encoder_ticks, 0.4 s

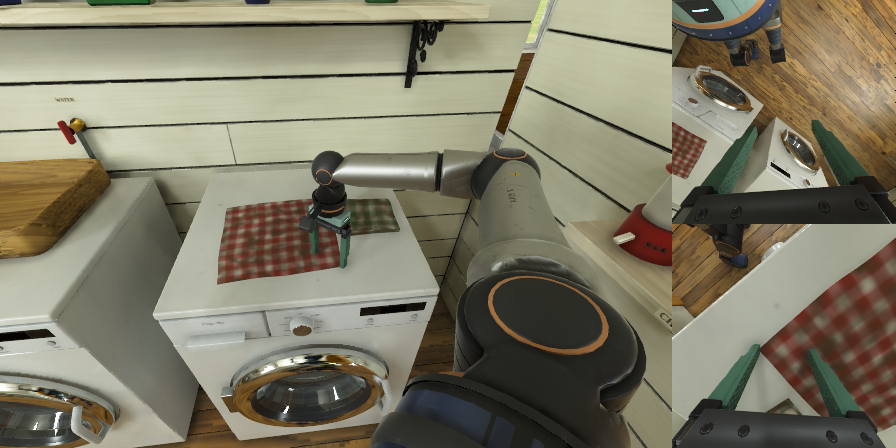R joints 77 77 -87 96 86 -80 105, 413 -437 866, 2 1 -100, 100 7 2, 70. L joints 133 38 -96 97 127 -105 63, 368 162 1182, 0 0 -100, 0 100 0, 80. Torso joints 330. Camera 93 -67 1361, 49 -60 -63, -78 -63 0
2928,2919,1061,3140,3027,1136,3247,70,3564,2477,953,3155,3494,849,2764,80,330

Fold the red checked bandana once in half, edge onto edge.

2921,2917,1059,3138,3024,1146,3247,70,3564,2475,953,3154,3494,849,2764,80,330
